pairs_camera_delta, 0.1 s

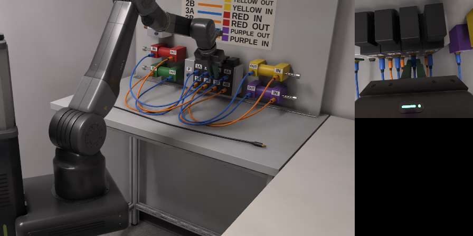R 147 -175 1727, 23 67 70, 84 22 -49, 12. Base. Camera 565, 4 -93 -36

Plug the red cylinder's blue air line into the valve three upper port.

position x=+0 y=+1 z=+1 rotation rx=+0.1 ry=+0.1 rz=-0.3 grip=+12 | base forward=+0 left=+0 turn_left=+0.0
